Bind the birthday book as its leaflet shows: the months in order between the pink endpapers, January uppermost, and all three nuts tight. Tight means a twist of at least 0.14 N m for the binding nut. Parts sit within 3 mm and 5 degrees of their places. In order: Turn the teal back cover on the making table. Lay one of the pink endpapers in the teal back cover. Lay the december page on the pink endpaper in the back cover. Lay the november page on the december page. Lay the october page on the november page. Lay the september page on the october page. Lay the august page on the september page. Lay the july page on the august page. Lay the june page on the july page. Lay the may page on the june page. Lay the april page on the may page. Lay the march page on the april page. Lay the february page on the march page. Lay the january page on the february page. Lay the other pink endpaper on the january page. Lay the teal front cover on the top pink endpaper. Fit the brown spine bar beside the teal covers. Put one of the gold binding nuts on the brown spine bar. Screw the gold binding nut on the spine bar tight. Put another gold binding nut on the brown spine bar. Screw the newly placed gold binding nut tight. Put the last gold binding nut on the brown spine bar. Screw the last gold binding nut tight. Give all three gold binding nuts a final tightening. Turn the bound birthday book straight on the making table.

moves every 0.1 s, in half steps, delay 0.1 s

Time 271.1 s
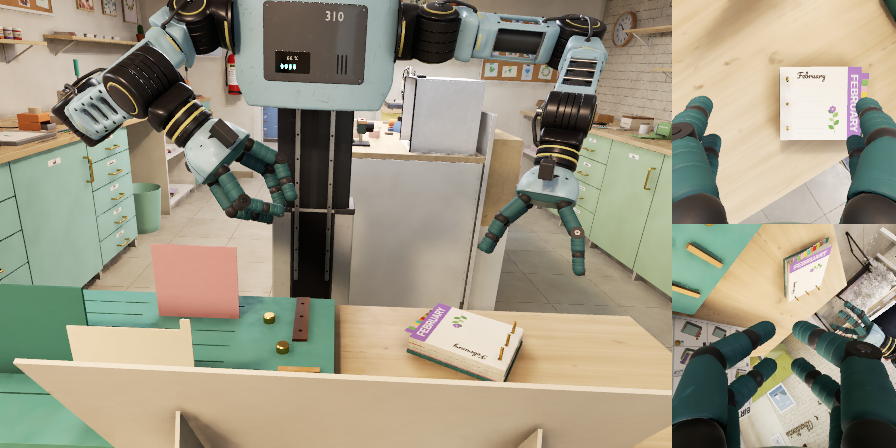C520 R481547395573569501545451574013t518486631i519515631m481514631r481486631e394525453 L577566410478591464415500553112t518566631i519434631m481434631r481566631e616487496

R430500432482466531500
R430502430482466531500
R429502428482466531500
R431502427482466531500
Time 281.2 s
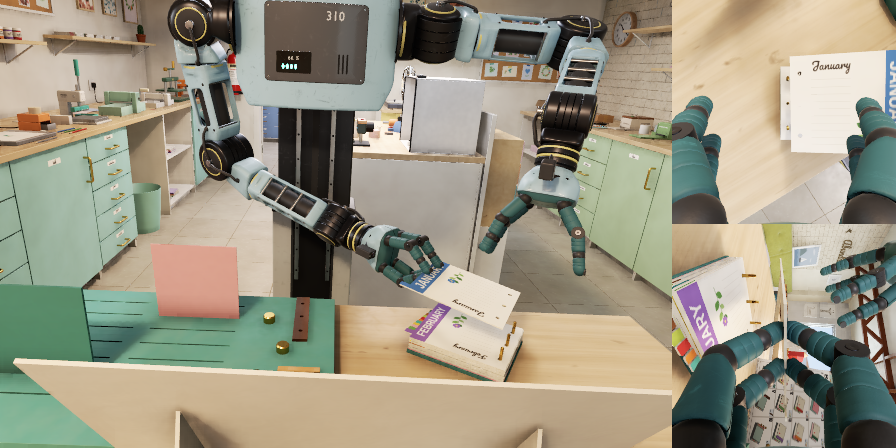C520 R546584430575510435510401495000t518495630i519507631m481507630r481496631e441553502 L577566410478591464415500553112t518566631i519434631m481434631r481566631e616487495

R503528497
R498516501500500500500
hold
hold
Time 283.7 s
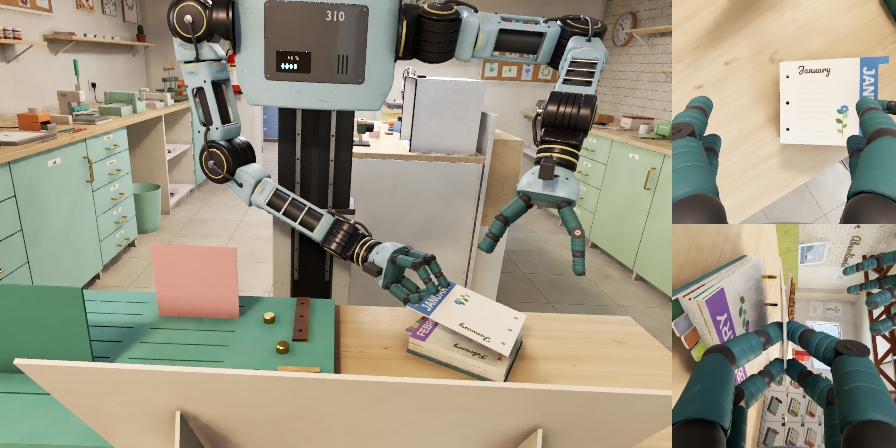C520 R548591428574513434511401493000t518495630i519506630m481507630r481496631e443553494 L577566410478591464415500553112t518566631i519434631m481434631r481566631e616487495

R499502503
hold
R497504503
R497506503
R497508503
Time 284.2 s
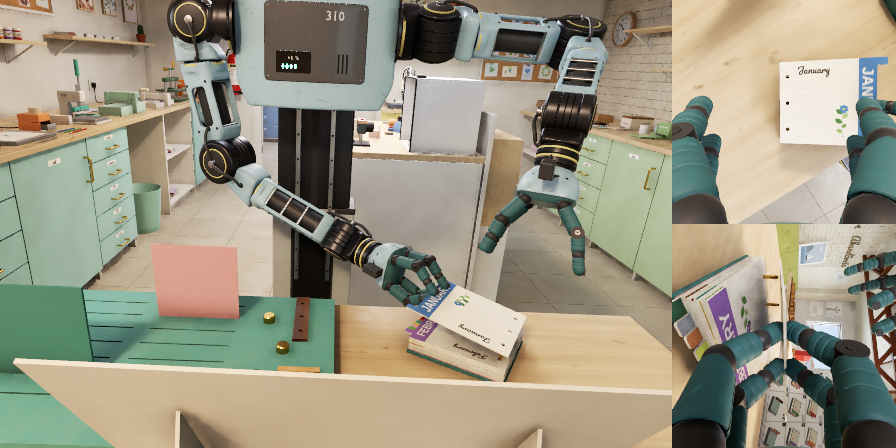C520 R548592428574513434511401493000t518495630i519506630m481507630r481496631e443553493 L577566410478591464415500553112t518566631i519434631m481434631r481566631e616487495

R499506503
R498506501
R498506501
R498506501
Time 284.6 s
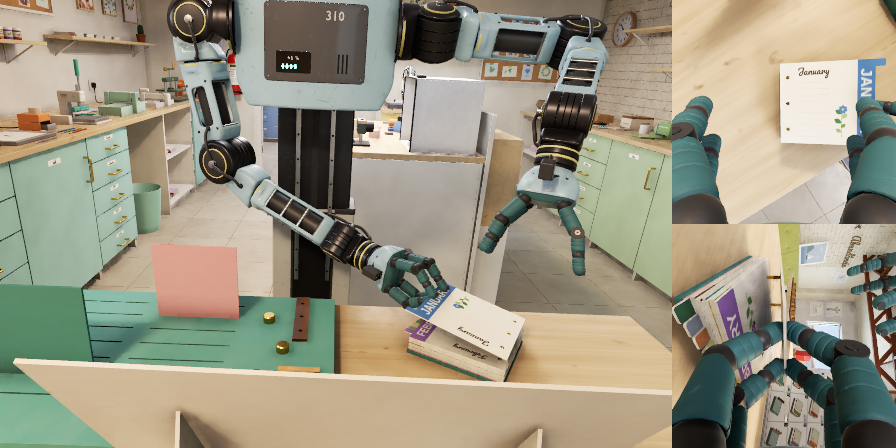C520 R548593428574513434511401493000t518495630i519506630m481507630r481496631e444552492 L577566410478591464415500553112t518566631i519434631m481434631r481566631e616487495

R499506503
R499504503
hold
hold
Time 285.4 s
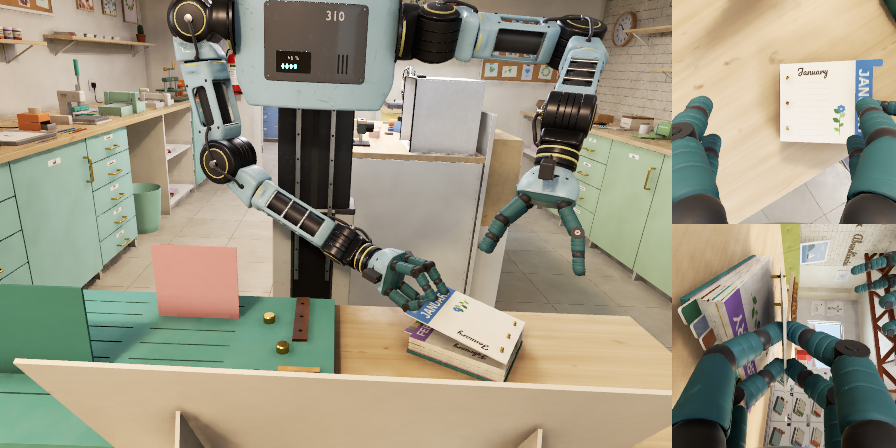C520 R548595428574514434511401492000t518495630i519506630m481507630r481496631e444552492 L577566410478591464415500553112t518566631i519434631m481434631r481566631e616487495

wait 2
Rt500518491
Rt500509496i500482490m500482490r500517491
Rt500500499i500501500m500500499r500501500
Rt500498500i500502500m500502500r500498500
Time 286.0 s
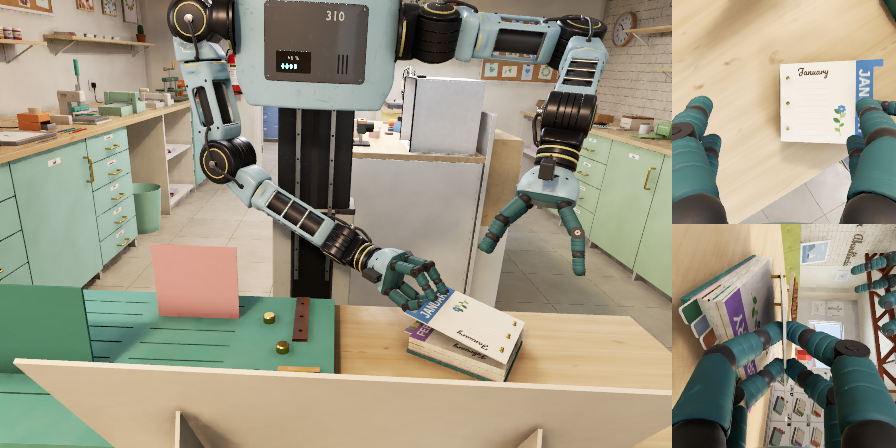C520 R548595428574514434511401492000t518495630i519506630m481507630r481495631e444552492 L577566410478591464415500553112t518566631i519434631m481434631r481566631e616487495

R498500501t500496500i500504500m500504500r500496500
Rt500493501i500506500m500506500r500492500
Rt500493500i500506500m500506500r500491499
Rt500496500i500504500m500503500r500494499
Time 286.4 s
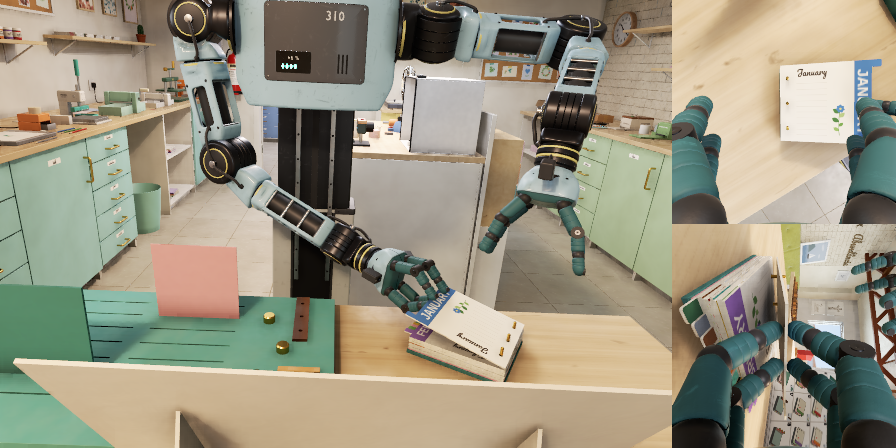C520 R548595428574514434511401492004t518490630i519511631m481511630r481491631e444552492 L577566410478591464415500553112t518566631i519434631m481434631r481566631e616487495

R499498503t500498500r500498500
R497498503
R492498507
R485498511
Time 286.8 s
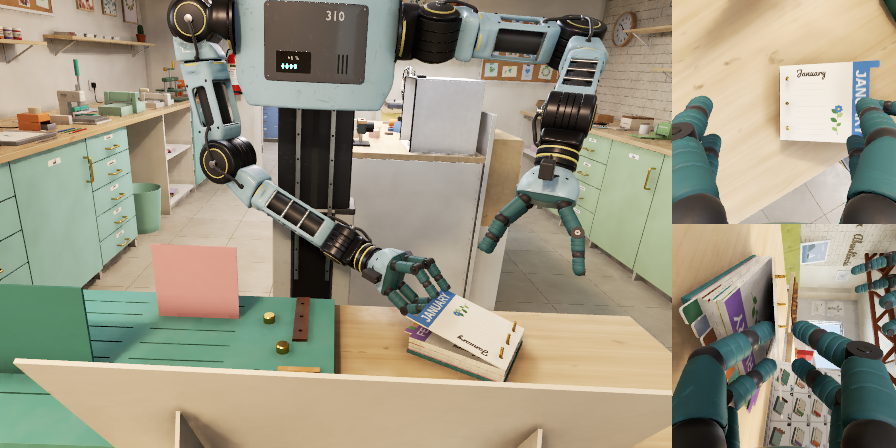C520 R548595428574514434511401492013t518486631i519515631m481514631r481486631e444552492 L577566410478591464415500553112t518566631i519434631m481434631r481566631e616487495

R477498513
R472498517
R465498521
R455492524498498501500
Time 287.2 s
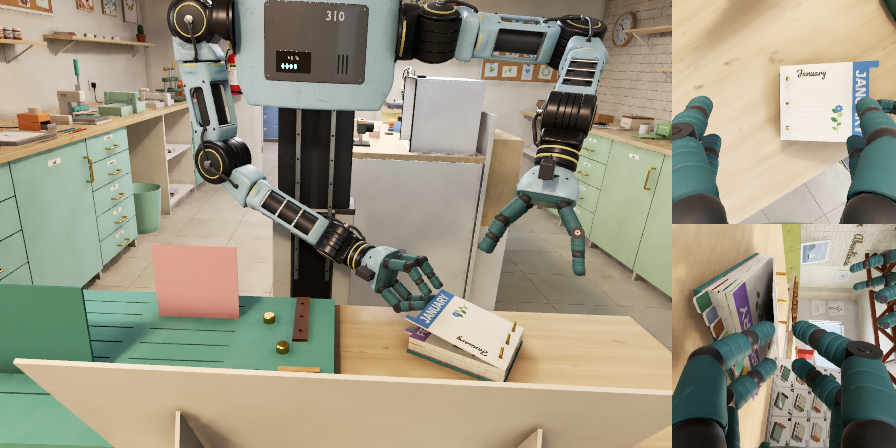C520 R545595430574514434512401492013t518485631i519515631m481514631r481486631e441553494 L577566410478591464415500553112t518566631i519434631m481434631r481566631e616487495

R445480524495494504500
R450476520495492506500
R464482513
hold
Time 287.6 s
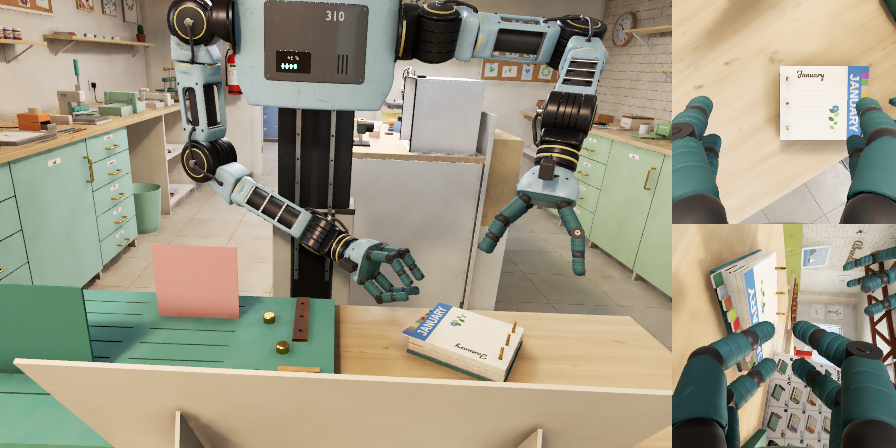C520 R536592433575515436514401494013t518485631i519515631m481514631r481486631e432554499 L577566410478591464415500553112t518566631i519434631m481434631r481566631e616487495

hold
hold
hold
R480472498494490508500
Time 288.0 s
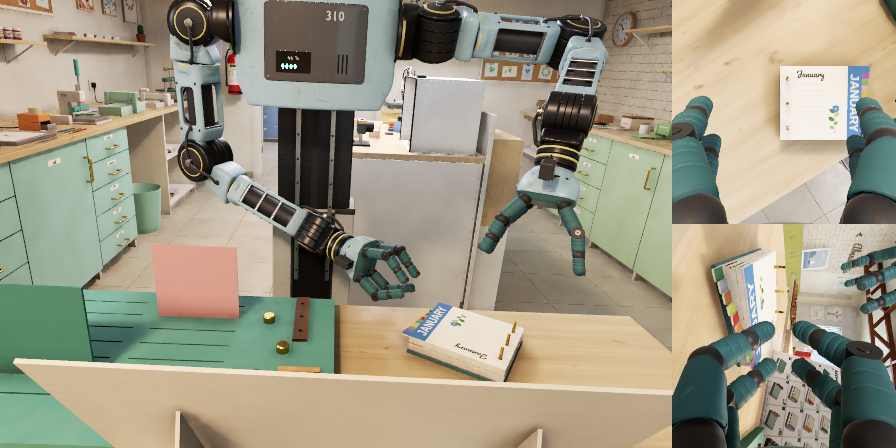C520 R535592434576515436515401494013t518485631i519515631m481514631r481486631e430554500 L577566410478591464415500553112t518566631i519434631m481434631r481566631e616487495

R462446493489478518500
R444424488484470524500
R435414485483466526500e459492544
R432412483484466528500
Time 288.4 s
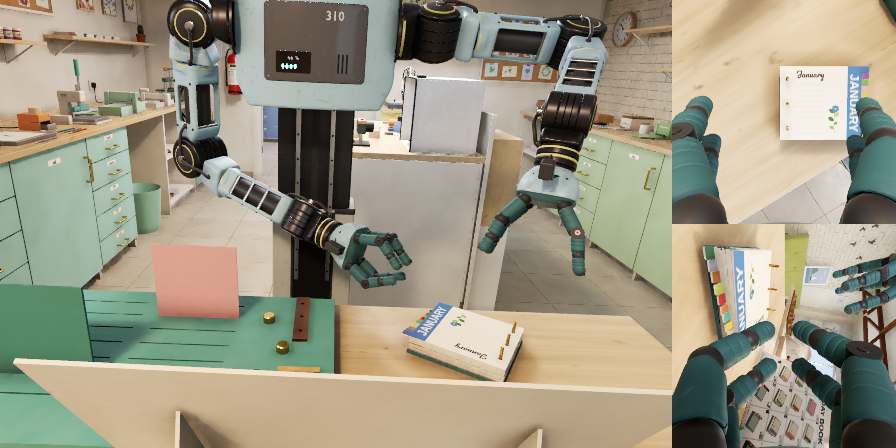C520 R529583433581519445524403502013t518485631i519515631m481514631r481486631e425553505 L577566410478591464415500553112t518566631i519434631m481434631r481566631e616487495

R433414481482466529500
R435414480482466531500e446496469
R435412480482464529500
R436412482484464528500
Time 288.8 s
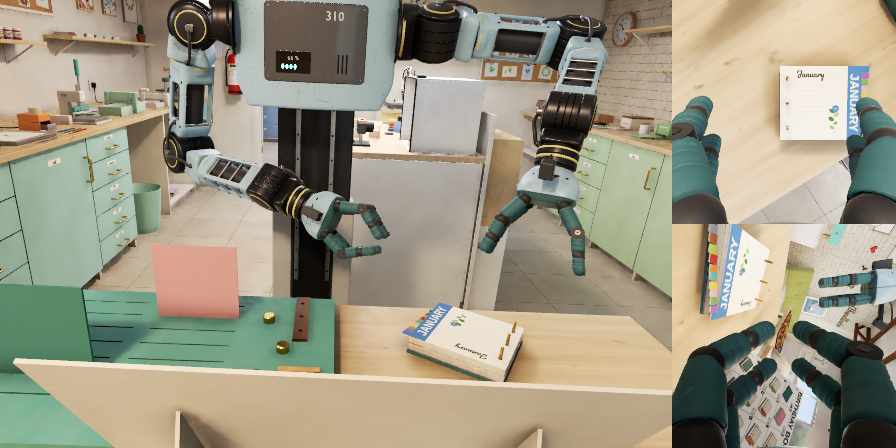C520 R519569430587529459539409518013t518485631i519515631m481514631r481486631e418552507 L577566410478591464415500553112t518566631i519434631m481434631r481566631e616487495

R435416485484464528500
R436422484484464528500
R436428484484464528500
R436436484484464528500
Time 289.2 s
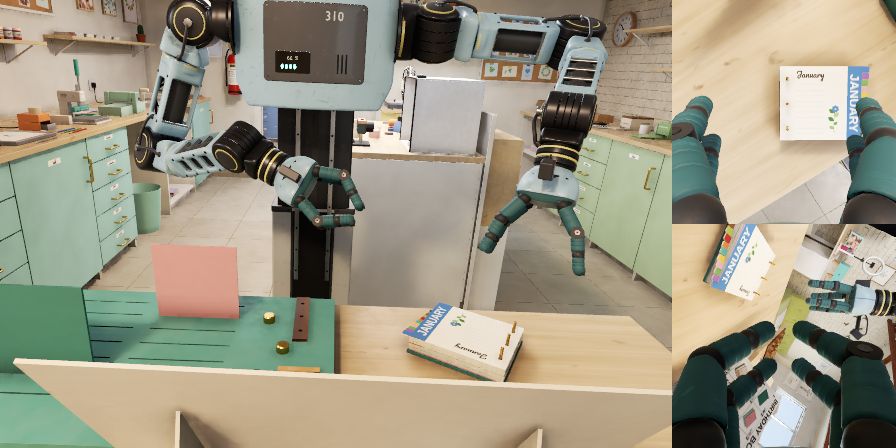C520 R508556427588540473547419535013t518485631i519515631m481514631r481486631e407550496 L577566410478591464415500553112t518566631i519434631m481434631r481566631e616487495

R435446485484464530500
R433458487484464530500
R431468488484464530500
R430478490484464528500
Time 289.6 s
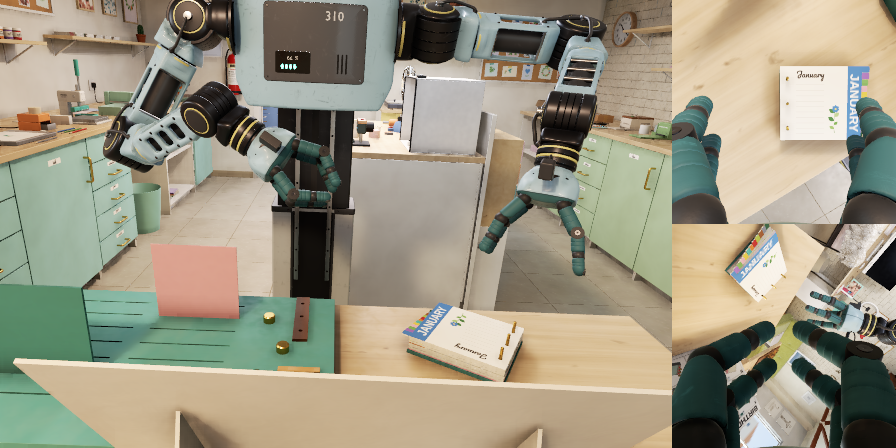C520 R497548425584553486552432552013t518485631i519515631m481514631r481486631e399545482 L577566410478591464415500553112t518566631i519434631m481434631r481566631e616487495

R429486488484464528500
R428494491484464528500
R429498493484464530500
R431500494484464530500
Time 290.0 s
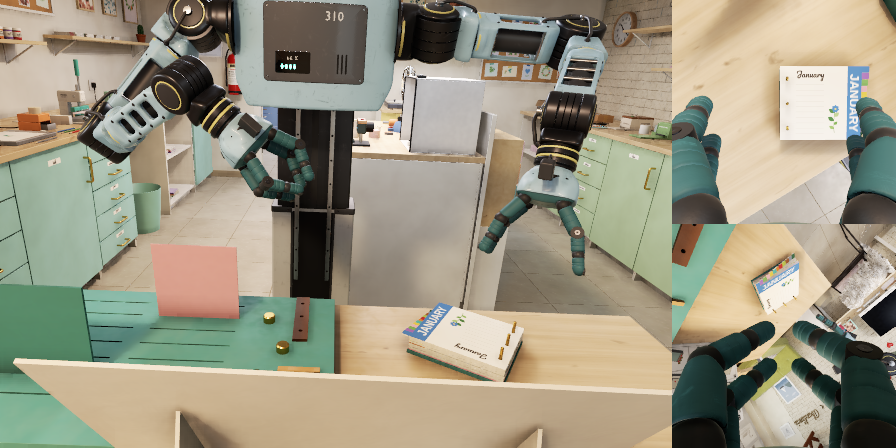C520 R486547423576565497549446568013t518485631i519515631m481514631r481486631e392538474 L577566410478591464415500553112t518566631i519434631m481434631r481566631e616487496

R431500494484464530500
R431498494484464530500
R431498492484464530500
R431498492484466530500
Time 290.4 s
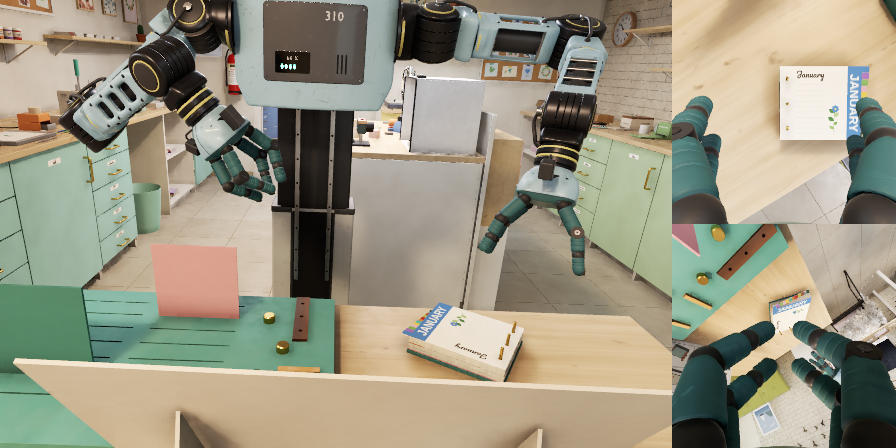C520 R475547422565576504543459581013t518485631i519515631m481514631r481486631e387532469 L577566410478591464415500553112t518566631i519434631m481434631r481566631e616487496

R431500492484466530500
R429500493484466530500
R431502492484464530500
R429506493484464530500
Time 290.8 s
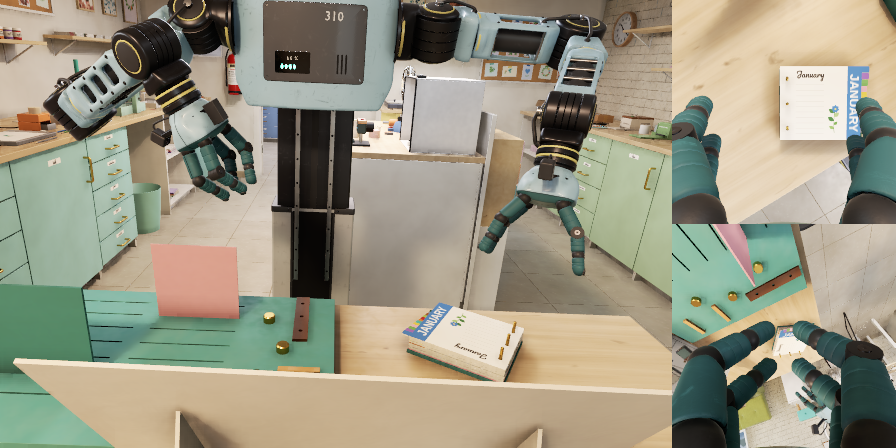C520 R462547421548587508529475592013t518485631i519515631m481514631r481486631e384526466 L577566410478591464415500553112t518566631i519434631m481434631r481566631e616487496

R431514494484466530500
R433528494486468528500
R436542497486468528500
R443550499487472525500
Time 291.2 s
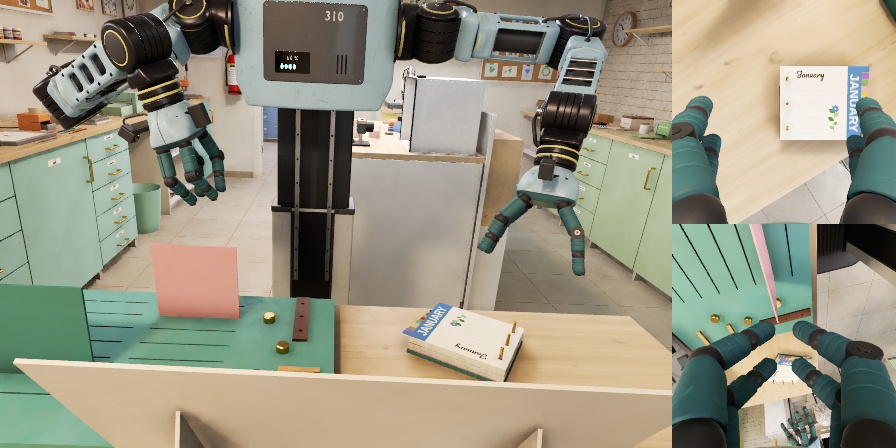C520 R451550419532594508514487598013t518485631i519515631m481514631r481486631e380521465 L577566410478591464415500553112t518566631i519434631m481434631r481566631e616487496

R452554500488476521500
R463548501490480516500
R471540501493486513500
R482526502497490509500
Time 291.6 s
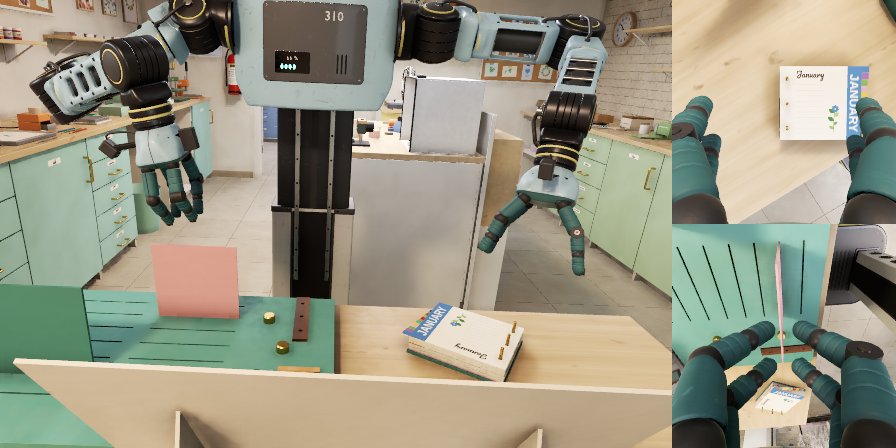C520 R443559419520598505501495600013t518485631i519515631m481514631r481486631e378519467 L577566410478591464415500553112t518566631i519434631m481434631r481566631e616487496

R490512501497496505500
hold
hold
hold
R499506503
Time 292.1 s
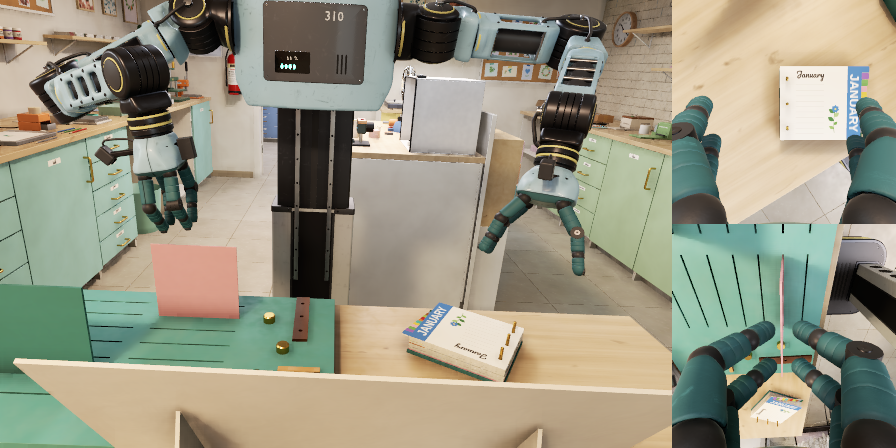C520 R441561418517598504498496600013t518485631i519515631m481514631r481486631e377519468 L577566410478591464415500553112t518566631i519434631m481434631r481566631e616487496

R499512503
R499520503
R497526503
R497532503
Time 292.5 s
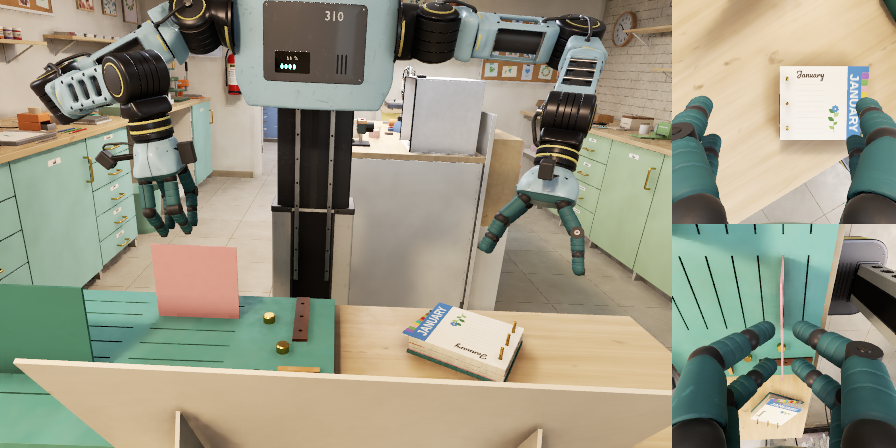C520 R441563418517598504498496600013t518485631i519515631m481514631r481486631e377520469 L577566410478591464415500553112t518566631i519434631m481434631r481566631e616487496

R499536504
R499536503
R501532502
R499526503
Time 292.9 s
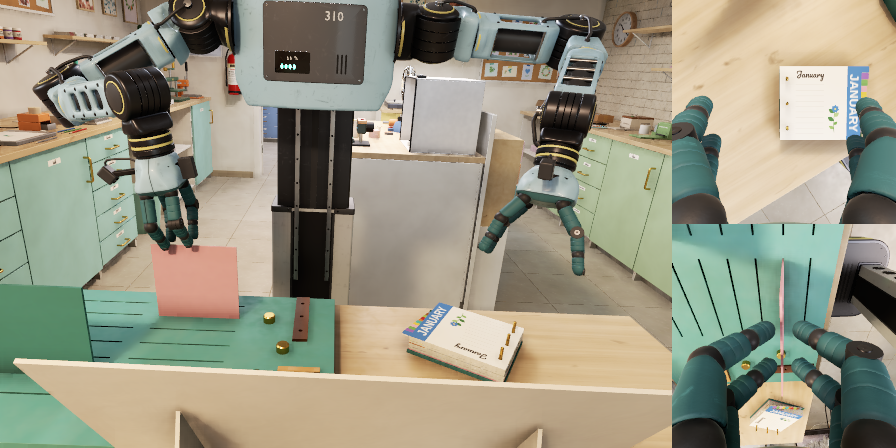C520 R441569419517598504498496600013t518485631i519515631m481514631r481486631e377521470 L577566410478591464415500553112t518566631i519434631m481434631r481566631e616487496

R499520503
R499512503
hold
hold
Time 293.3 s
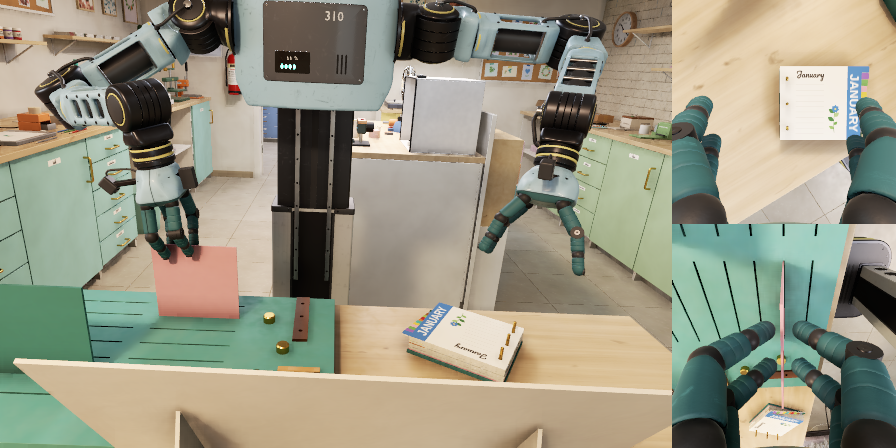C520 R441573419517598504498496600013t518485631i519515631m481514631r481486631e378522471 L577566410478591464415500553112t518566631i519434631m481434631r481566631e616487496

hold
Rt500504500i500496500m500496500r500505500
hold
Rt500504500i500496500r500505500
Rt500504500i500496500m500496500r500505500
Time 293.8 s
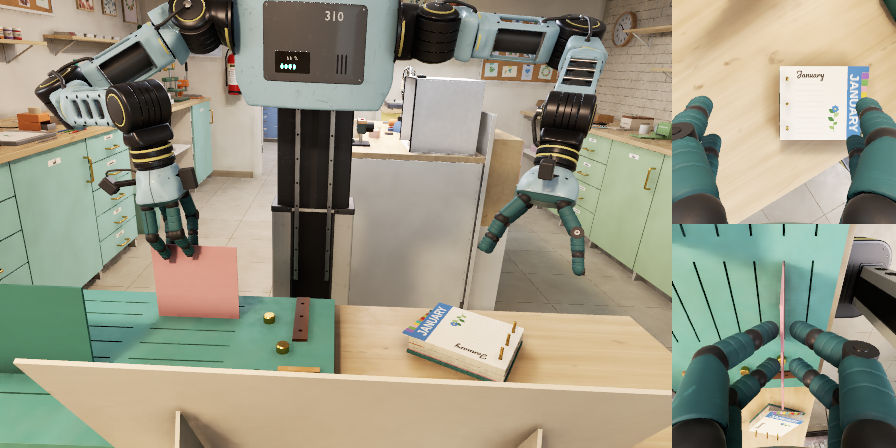C520 R441573419517598504498496600007t518489631i519512631m481512631r481489631e378522471 L577566410478591464415500553112t518566631i519434631m481434631r481566631e616487496

Rt500504500i500496500m500496500r500505500
Rt500504500i500496500r500505500
Rt500504500i500496500m500496500r500501500
Rt500504498i500493497m500493497r500508496
Rt500512493i500480489m500480489r500521488
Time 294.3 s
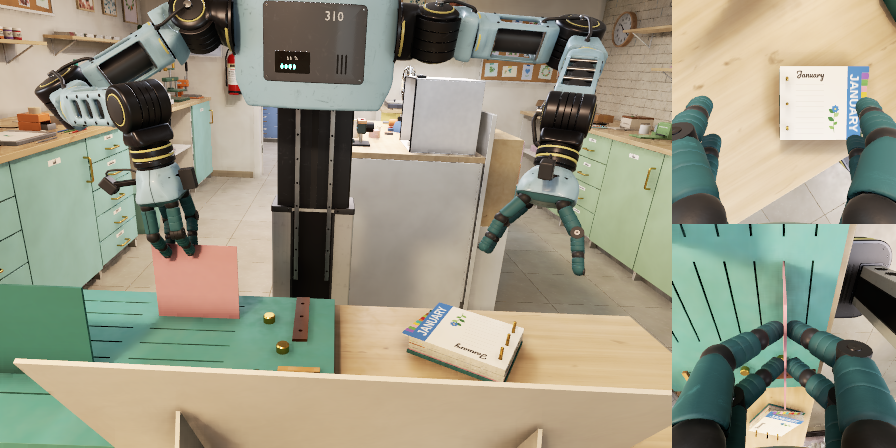C520 R441573419517598504498496600000t518493631i519509631m481508631r481493632e378522471 L577566410478591464415500553112t518566631i519434631m481434631r481566631e616487496

Rt500519488i500469479m500470480r500532478
Rt500520487i500468477m500469478r500533476
Rt500519488
hold
R499488503
R498466501
R498438501
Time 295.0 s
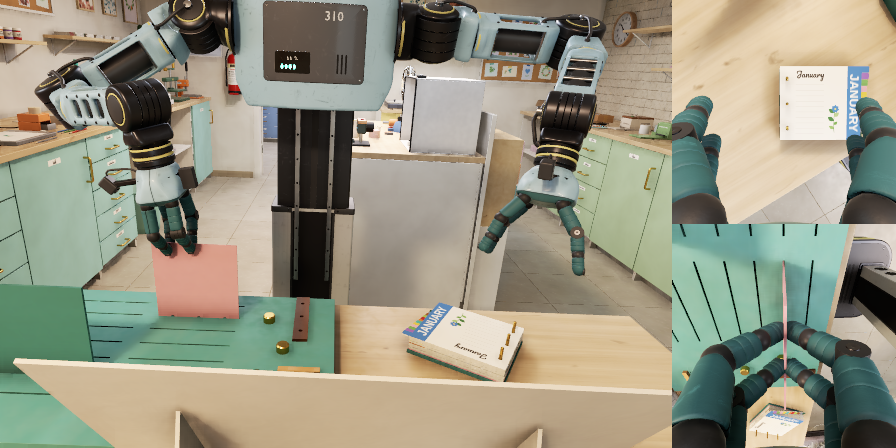C520 R441572419517598504498496600000t518495629i519507630m481507630r481495631e378522471 L577566410478591464415500553112t518566631i519434631m481434631r481566631e616487496

R497414499
R497392499
R499374498
R500360500e495444456
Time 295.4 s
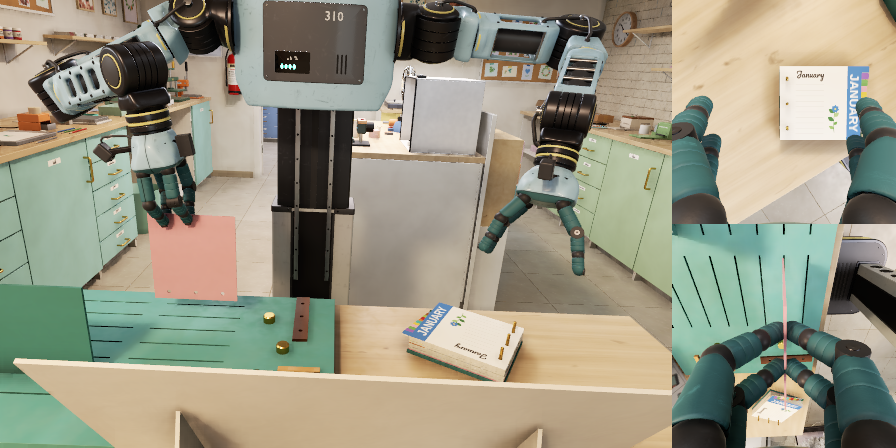C520 R440558418517598504498497600000t518495629i519507630m481507630r481495631e377519468 L577566410478591464415500553112t518566631i519434631m481434631r481566631e616487496

R500354500e489422451
R502354499501502497500e490408453
R510362499505506494500e495410456
R523390501508514487500e500430466
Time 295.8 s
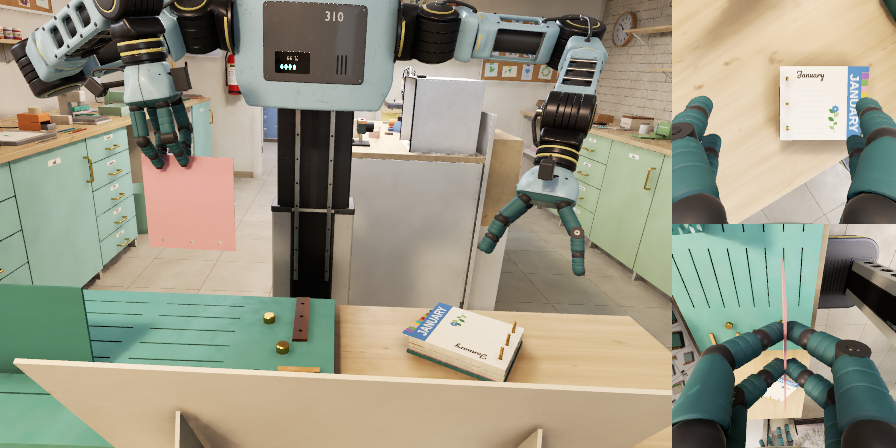C520 R441534418518598503499497600000t518495629i519507630m481507630r481495631e375508461 L577566410478591464415500553112t518566631i519434631m481434631r481566631e616487496

R539436503514524479500
R552478505516530472500
R558502505518534469500
R560508504517536467500
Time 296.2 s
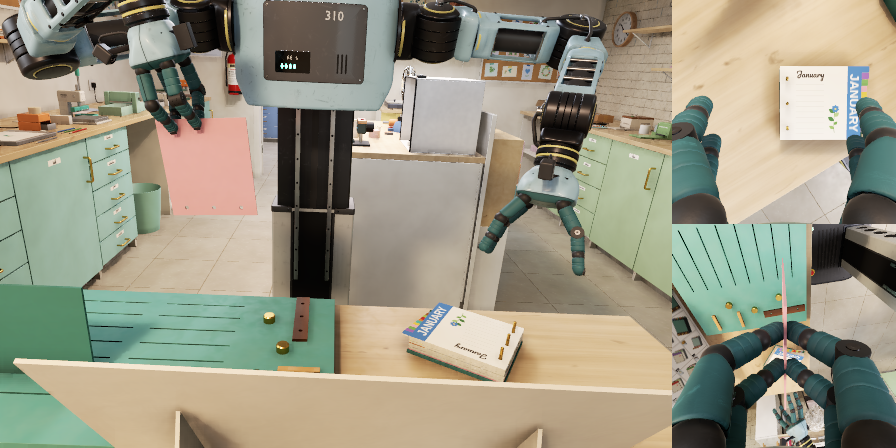C520 R448524418529595507511489599000t518495629i519507630m481507630r481495630e376500457 L577566410478591464415500553112t518566631i519434631m481434631r481566631e616487496

R560510504517538467500
R559510507517538467500
R557512509519536467500
R557512509519536467500
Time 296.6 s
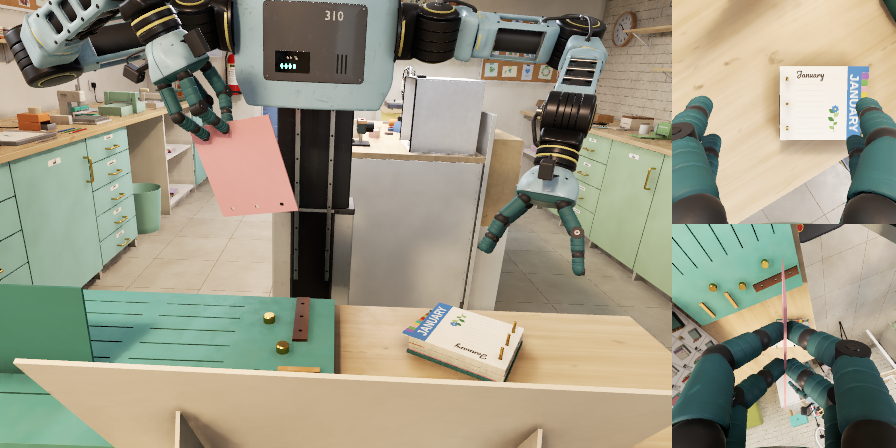C520 R458525419547588509528476593000t518495629i519507630m481507630r481495630e376503457 L577566410478591464415500553112t518566631i519434631m481434631r481566631e616487496

R559512509516536466500e500532519
R561512506517538467500
R561512506517538467500
R561512506517538467500t500518490m500469478
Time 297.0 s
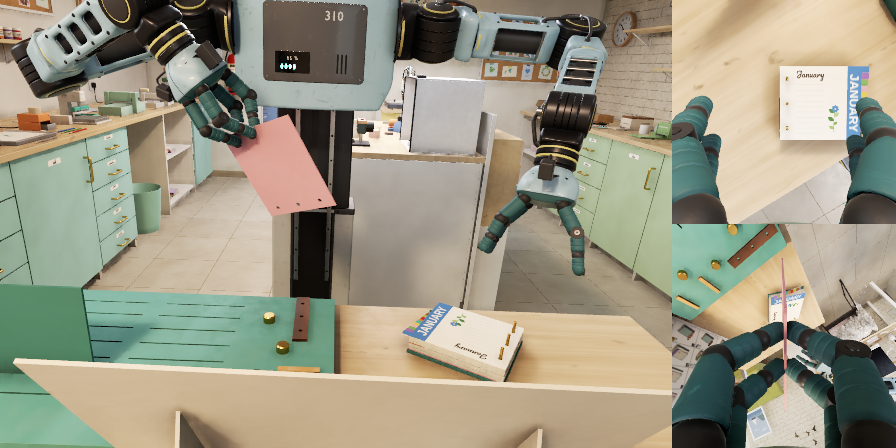C520 R467527420562578506539462584000t518495629i519507630m481507630r481495630e376508460 L577566410478591464415500553112t518566631i519434631m481434631r481566631e616487496

R559512509517538467500
R559512509516538466500
R562514510516536466500
R564518509517536467500
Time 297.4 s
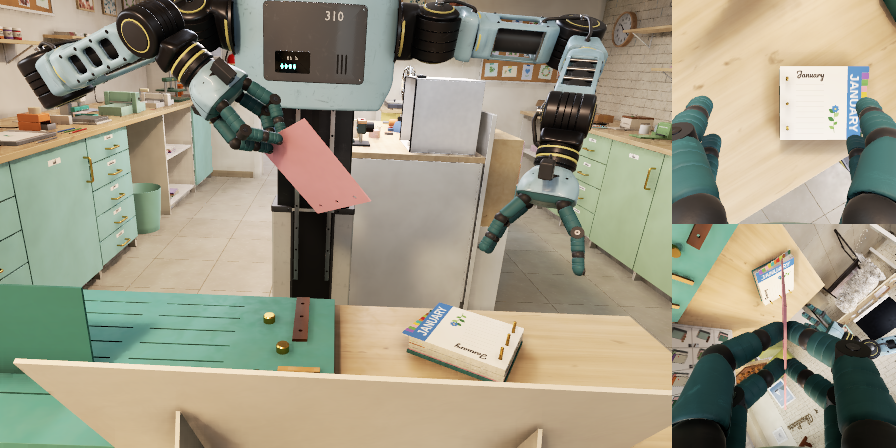C520 R479529420577564498548444568000t518495629i519507630m481507630r481495630e376512463 L577566410478591464415500553112t518566631i519434631m481434631r481566631e616487496

R567524513517538467500
R567532515517538467500
R569542518517538467500
R570550522517536467500
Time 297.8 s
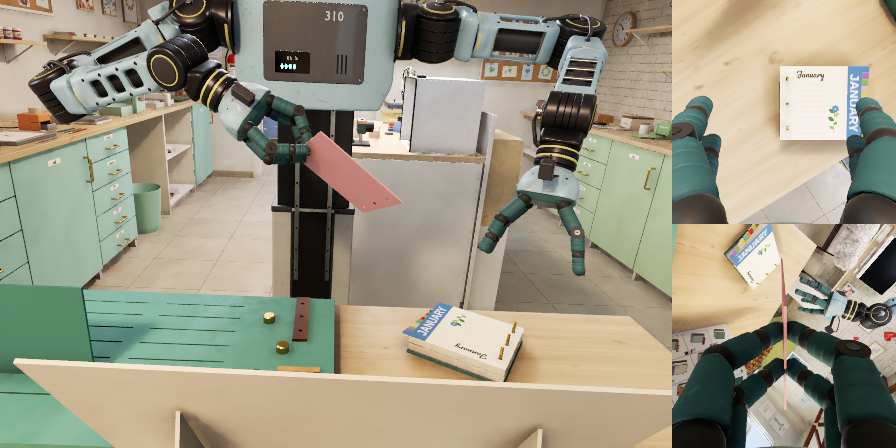C520 R491533422585550486550430551000t518495629i519507630m481507630r481495630e378519466 L577566410478591464415500553112t518566631i519434631m481434631r481566631e616487496

R573562525517536467500
R576572529517536467500
R580584534516538466500e585614599
R582594535517538467500e614618636
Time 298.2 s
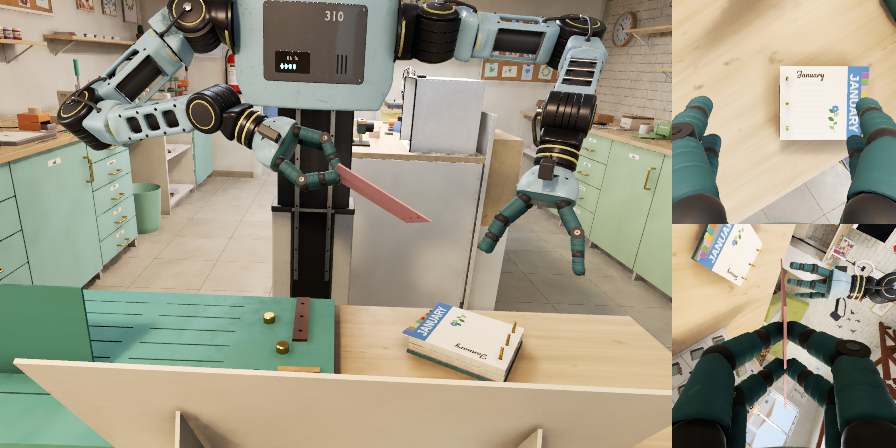C520 R502542424589538475545418535000t518495629i519507630m481507630r481495630e385531472 L577566410478591464415500553112t518566631i519434631m481434631r481566631e616487496

R583598537517538467500e635606665
R583602537518538469500e648578672
R581606538518540469500e651548660
R582608535518540471500e641524630
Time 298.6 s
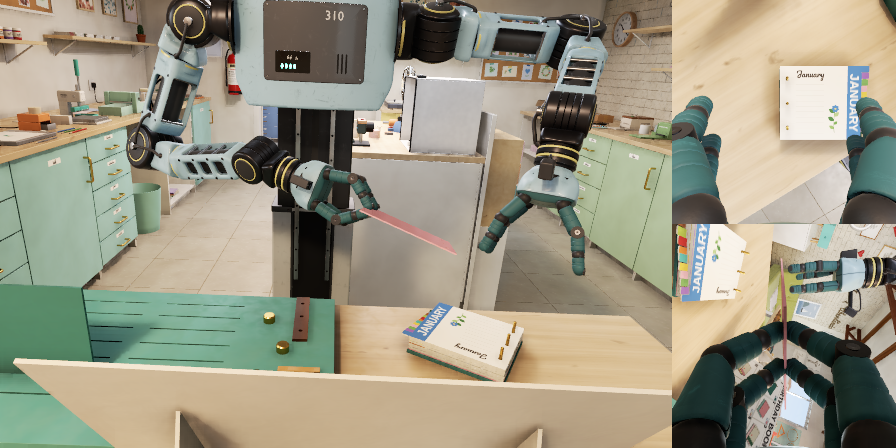C520 R518559430588523458532407516000t518495629i519507630m481507630r481495630e405549495 L577566410478591464415500553112t518566631i519434631m481434631r481566631e616487495

R584610535518540471500
R587602523517536474500
R593588509514532477500
R591566490511524482500
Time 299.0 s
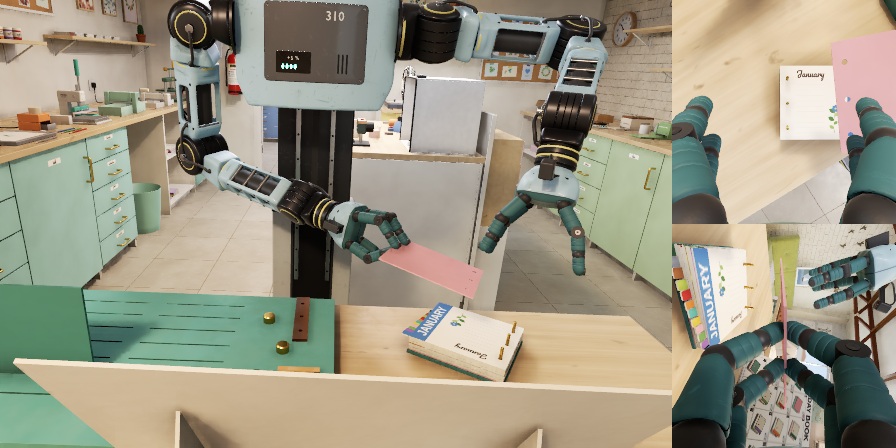C520 R532576434580514442518402501000t518495629i519507630m481507630r481495630e425553510 L577566410478591464415500553112t518566631i519434631m481434631r481566631e616487495

R585544476507516487500
R567534473505510494500
R546534479
R526536490502502499500
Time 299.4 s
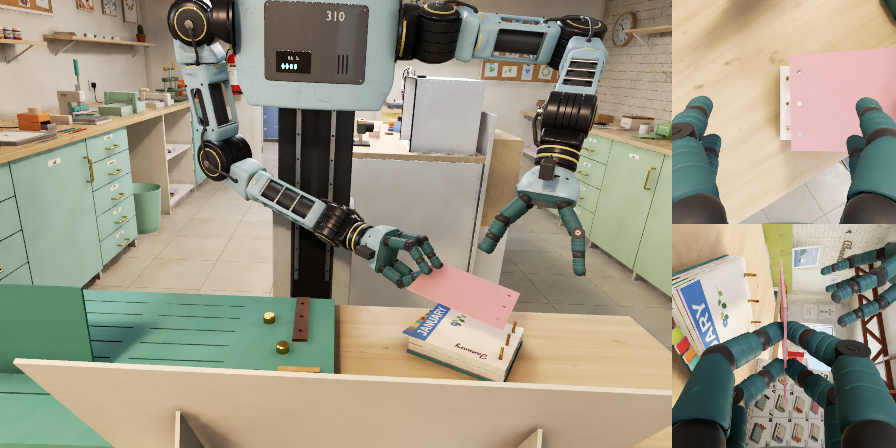C520 R545584430575510435510401496000t518495629i519506630m481507630r481495630e440553502 L577566410478591464415500553112t518566631i519434631m481434631r481566631e616487495

R511530496t500517490m500468477r500531477
R504520499
hold
hold
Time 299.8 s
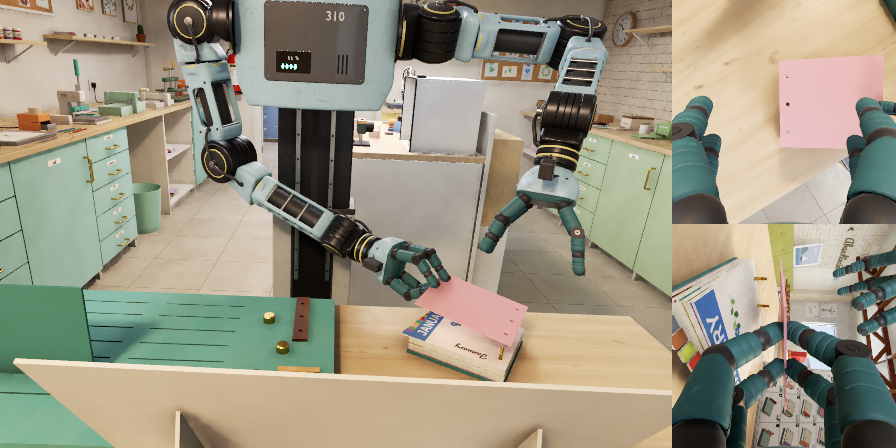C520 R548589428575510434510401495000t518495629i519506630m481507630r481495630e443553496 L577566410478591464415500553112t518566631i519434631m481434631r481566631e616487495

hold
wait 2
Re496500487
R499498503e491500478
Re486500469
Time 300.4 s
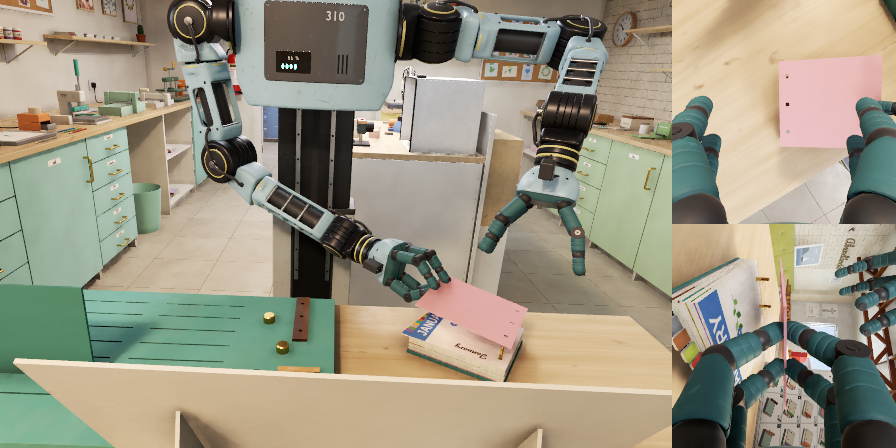C520 R548589428575511435510401495000t518495629i519506630m481507630r481495630e443553496 L577566410478591464415500553112t518566631i519434631m481434631r481566631e616487495

R499498503503500501500e492500480
R501498502506502506500
R499500503509504510500
R499506503
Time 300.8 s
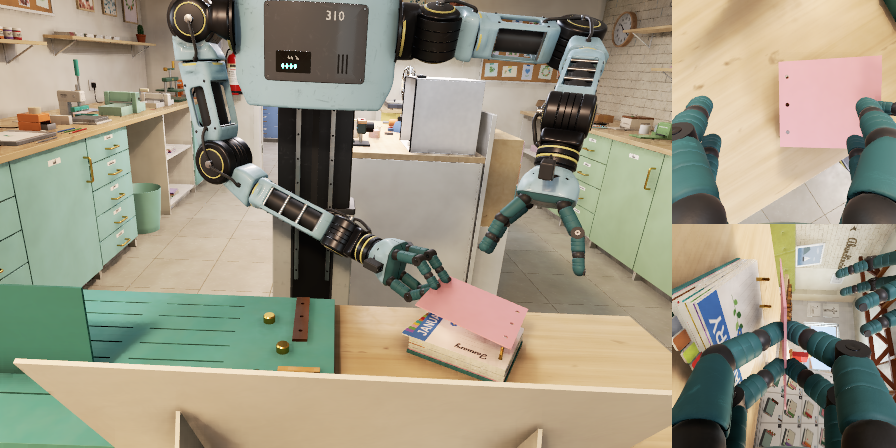C520 R548589428575512435510401494000t518495629i519506630m481507630r481495630e442553493 L577566410478591464415500553112t518566631i519434631m481434631r481566631e616487495

R499510503
hold
hold
hold
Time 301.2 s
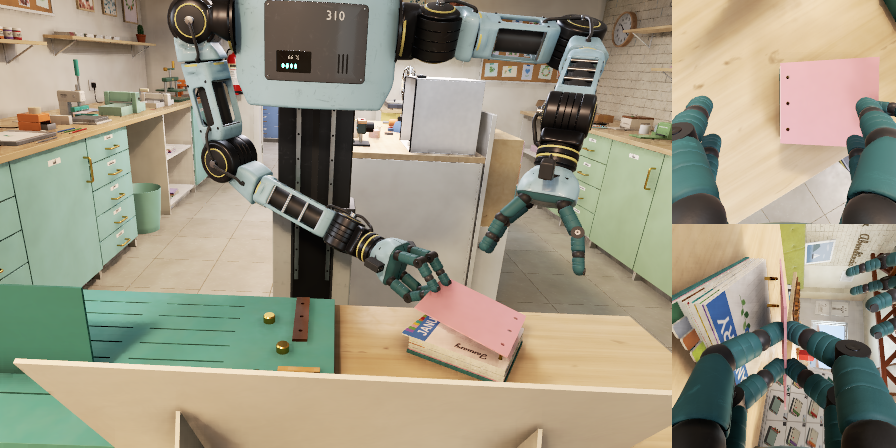C520 R548591428573517434514402490000t518495629i519506630m481507630r481495630e444552496 L577566410478591464415500553112t518566631i519434631m481434631r481566631e616487495

hold
hold
R497500503
hold
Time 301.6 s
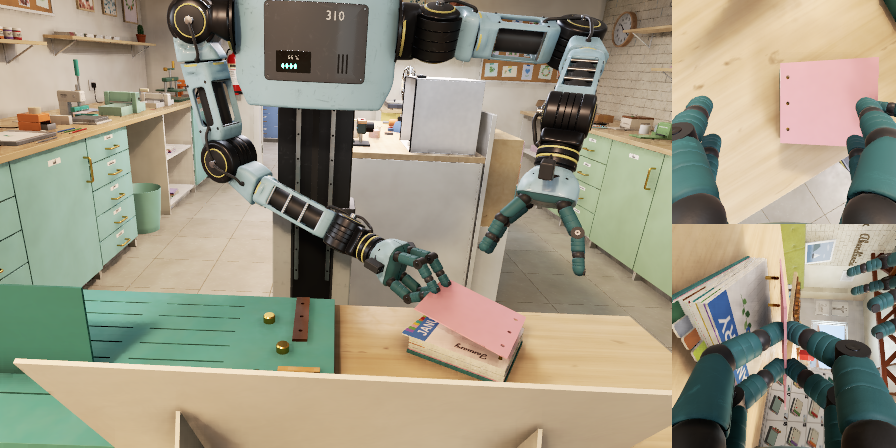C520 R548591428573517434514402490000t518495629i519506630m481507630r481495630e444552495 L577566410478591464415500553112t518566631i519434631m481434631r481566631e616487495

R497502503
hold
R499502503
R496504501
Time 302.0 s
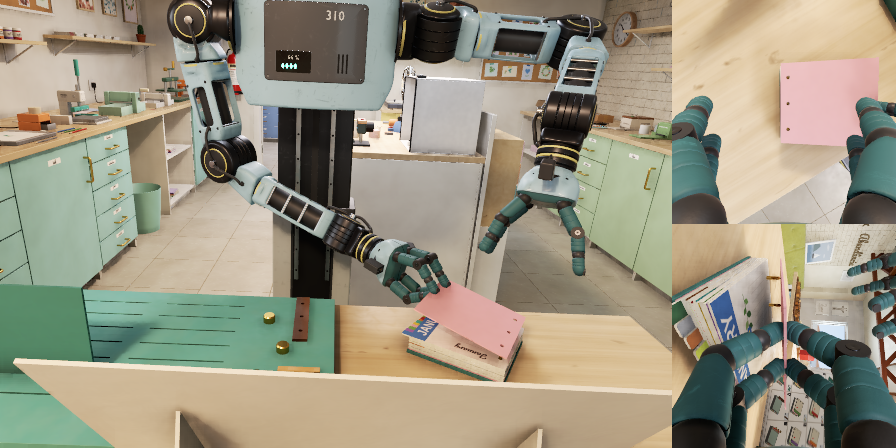C520 R548591428573517434514402490000t518495629i519506630m481507630r481495630e444552495 L577566410478591464415500553112t518566631i519434631m481434631r481566631e616487495

R496506501
R496508501
R498508501
R498506501
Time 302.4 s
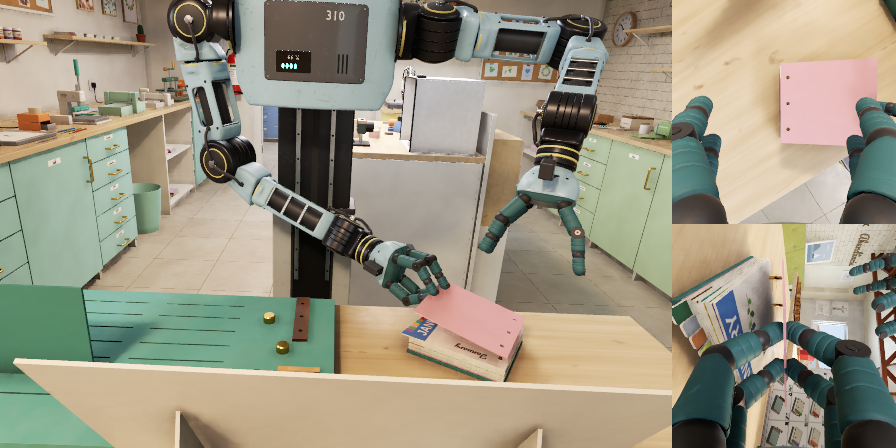C520 R548592429573517434514401490000t518495629i519506630m481507630r481495630e443552494 L577566410478591464415500553112t518566631i519434631m481434631r481566631e616487495

R498504501
hold
hold
hold
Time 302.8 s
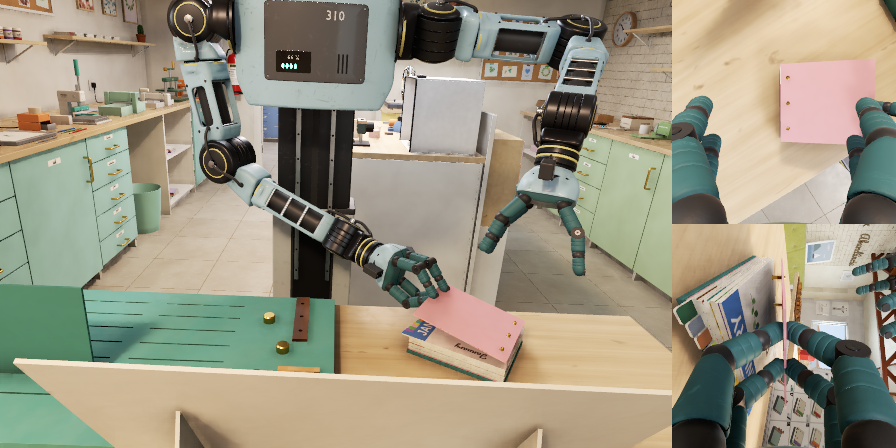C520 R548593428573517434514401490000t518495629i519506630m481507630r481495630e443552493 L577566410478591464415500553112t518566631i519434631m481434631r481566631e616487495

Rt500509496i500483491m500482490r500517491
Rt500501500i500501500m500499500r500499500
Rt500498500i500502500m500502500r500498500
Rt500496500i500504500m500504500r500496500
hold
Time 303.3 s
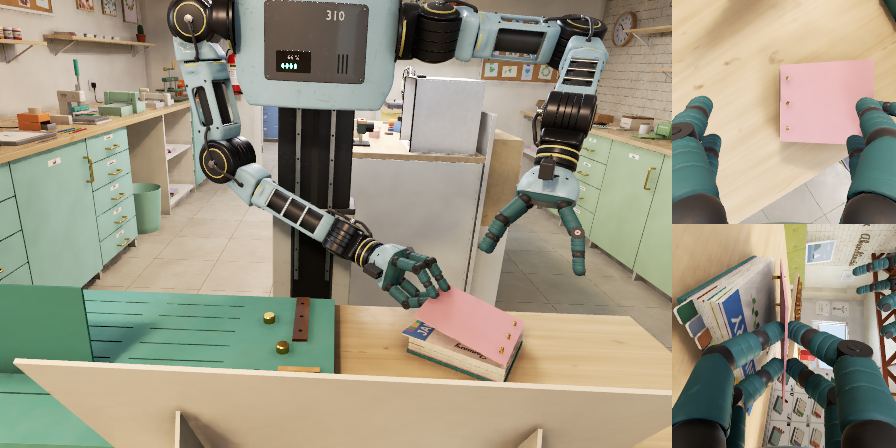C520 R548593428573517434514402490000t518494630i519509631m481508631r481493631e443552493 L577566410478591464415500553112t518566631i519434631m481434631r481566631e616487495

hold
Rt500499500
hold
R497500503
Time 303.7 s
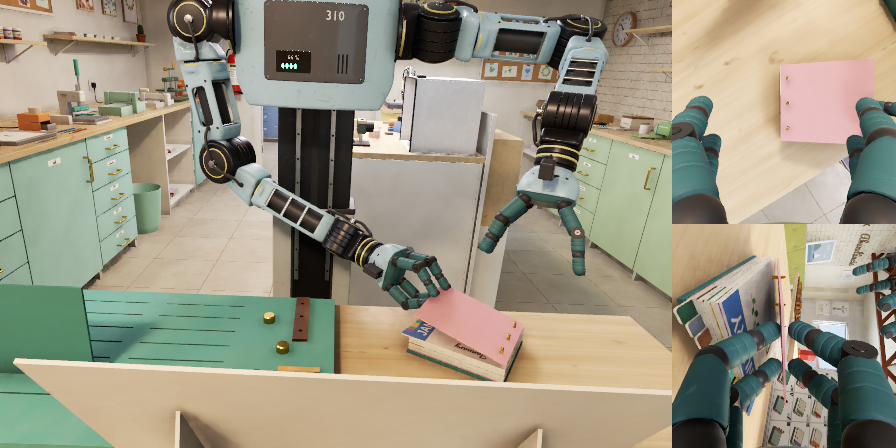C520 R548593428573517434514402490005t518490630i519511630m481511630r481490631e443552493 L577566410478591464415500553112t518566631i519434631m481434631r481566631e616487495

R492500507
R485500511
R478498515
R471498520
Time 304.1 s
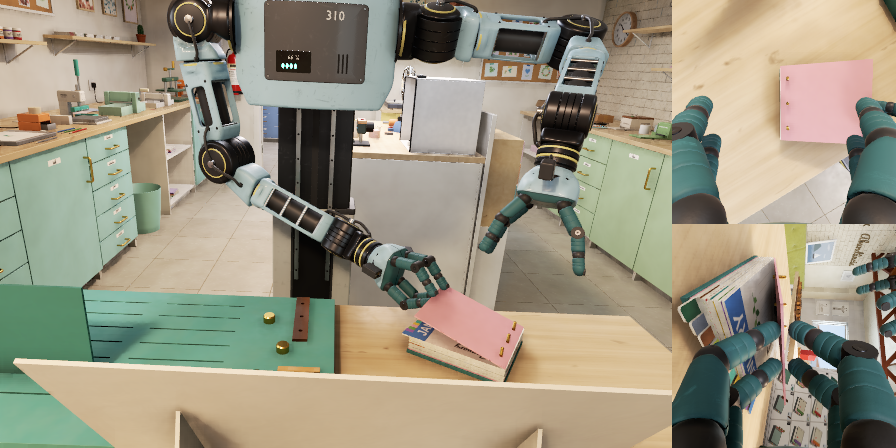C520 R547593429573517434514402490005t518490630i519511630m481511630r481490631e443553494 L577566410478591464415500553112t518566631i519434631m481434631r481566631e616487495

R463498522
R455492524498498501500
R446482521497494505500t500499500r500497500
R451478517495492506500t500498500i500501500m500501500
